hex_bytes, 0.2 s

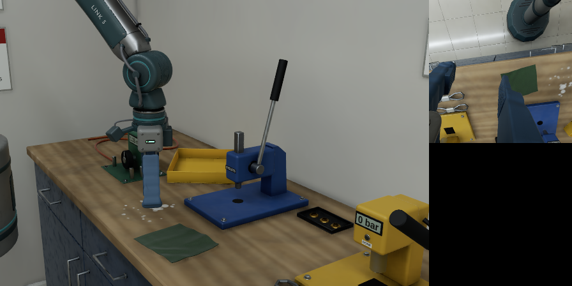R -130 376 960, -1 100 3, -15 -3 99, 79. Camera 1439, 0 27 96, 100 0 0

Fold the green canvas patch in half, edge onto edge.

7209848D87CD7E4AAD27D
